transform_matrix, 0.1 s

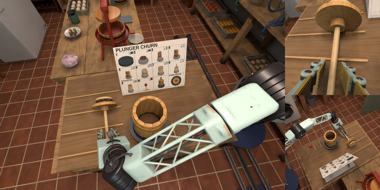R 1181 73 874, 29 -60 -74, -95 -7 -32, 41. Camera 1009 291 1593, -6 -50 -86, -99 16 -2
matrix: -0.137 -0.946 0.295 1.181 -0.796 -0.073 -0.602 0.073 0.590 -0.317 -0.742 0.874; gripper: 0.041

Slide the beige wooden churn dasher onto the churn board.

matrix: -0.137 -0.946 0.295 1.181 -0.796 -0.072 -0.601 0.073 0.590 -0.317 -0.743 0.872
